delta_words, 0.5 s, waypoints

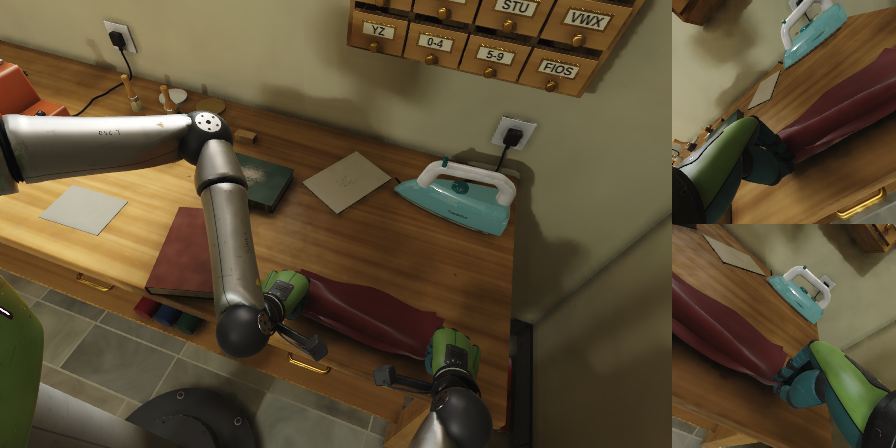R 215 665 213, 6 99 15, 35 -17 92, 0, tips 16 38 125, 22 51 126, 3 49 125, -13 47 121, -28 49 109. L -38 664 308, 6 99 15, -35 16 -92, 0, tips 15 -37 125, 21 -51 126, 4 -50 125, -13 -47 122, -28 -49 109. Camera 696, 4 79 61, 100 -6 0

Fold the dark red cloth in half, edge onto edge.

R left 3 down 8 near 7 tipaway 1 open 1t501514496i499490496m501496498r500500500l500500500 L left 2 down 7 near 6 tipaway 1t501487496i499510497m501502499r500499500l500500500
